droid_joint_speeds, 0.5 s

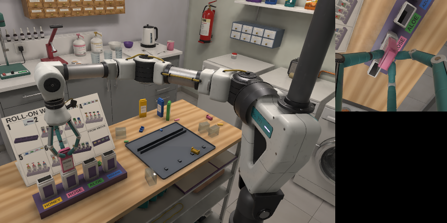R joints 89 36 -83 63 -95 96 85, 654 -223 211, -1 -2 -100, -53 85 -1, 17, tips 0 -20 199, 11 6 197, -9 7 198. Torso joints 440. Base. Camera 395 517 811, -13 -86 -49, -99 11 6

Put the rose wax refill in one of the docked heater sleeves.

[-0.04, 0.01, -0.01, 0.01, -0.01, -0.04, 0.00, 0.99, 0.000, 0.000, 0.000, 0.000, 0.000, 0.000, 0.000, 0.000, 0.000, 0.000, 0.000, 0.000, 0.000]
